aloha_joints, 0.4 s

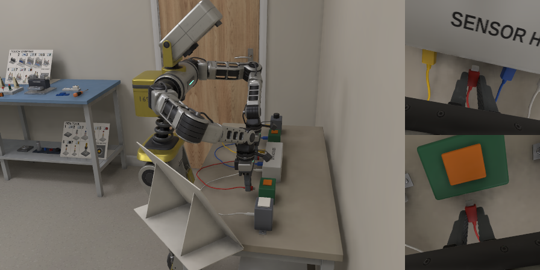R joints 85 56 -113 116 -108 66 -115, 380 -234 42, 7 0 -100, 0 -100 0, 17. L joints 87 19 -112 104 -103 68 -92, 382 40 44, 6 0 -100, -1 -100 -1, 17. Torso joints 454. Base. Camera 529 -1581 806, -22 90 -37, 98 22 -4
[1.513, 0.338, -1.963, 1.819, -1.804, 1.190, -1.598, 0.16, 1.488, 0.985, -1.965, 2.023, -1.893, 1.151, -2.013, 0.15, 0.454, 0.000, 0.000, 0.000]

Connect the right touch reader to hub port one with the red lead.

[1.514, 0.359, -1.965, 1.809, -1.802, 1.183, -1.626, 0.00, 1.490, 0.989, -1.959, 1.996, -1.879, 1.146, -2.045, 0.00, 0.454, 0.000, 0.000, 0.000]
